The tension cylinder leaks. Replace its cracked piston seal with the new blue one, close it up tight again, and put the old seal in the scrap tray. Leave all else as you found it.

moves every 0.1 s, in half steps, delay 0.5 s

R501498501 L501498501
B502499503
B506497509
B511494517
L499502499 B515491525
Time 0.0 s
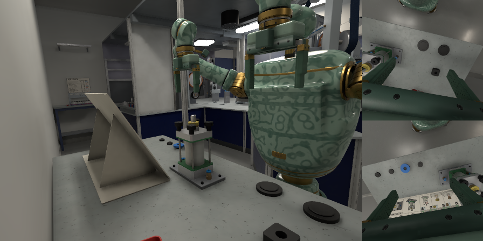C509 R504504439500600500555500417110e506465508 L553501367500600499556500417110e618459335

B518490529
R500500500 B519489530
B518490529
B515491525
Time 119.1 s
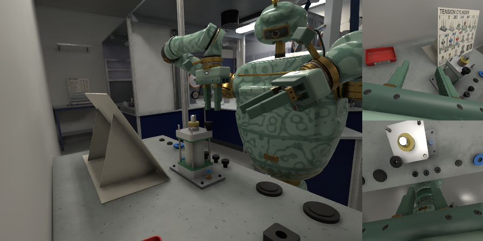C509 R523518408499600498450501586033e490460472 L531511349410542509510500600056e647508321

R492496464499608499500
R490498463500606500500
R490500466500602500500
R493500474499582499500
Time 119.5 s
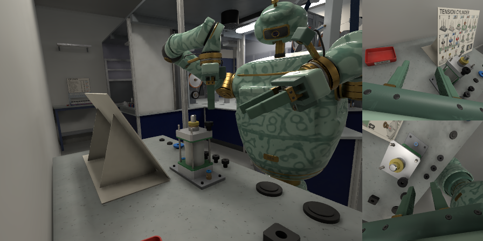C509 R521516401500600499534501594033e492460467 L531511349410542509510500600056e647508321

R494498481499558499500
R498498491500528500500
R500500497500510500500
hold
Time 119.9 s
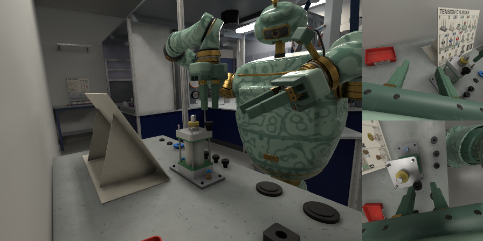C509 R519516393499600499590501544033e494460461 L531511349410542509510500600056e647508321

hold
R499512501
R499528499
R499542499
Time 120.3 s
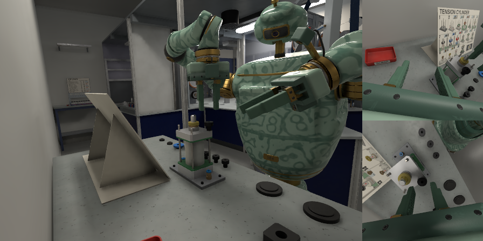C509 R518516390499600499598501519033e495461459 L531511349410542509510500600056e647508321

R500548500
R501542501
R501530501
R501514501
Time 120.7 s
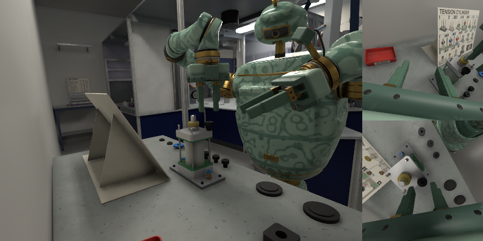C509 R518517390500600499598501519033e495461459 L531511349410542509510500600056e647508321

R501504501499500501467
hold
R500498500500500500500
R501498501
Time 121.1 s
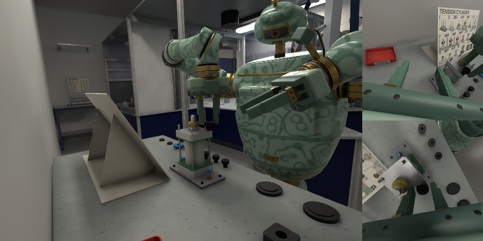C509 R518527390500600499598501519033e492467457 L531511349410542509510500600056e647508321

hold
hold
R501498501500452500500
R501498501500404500500
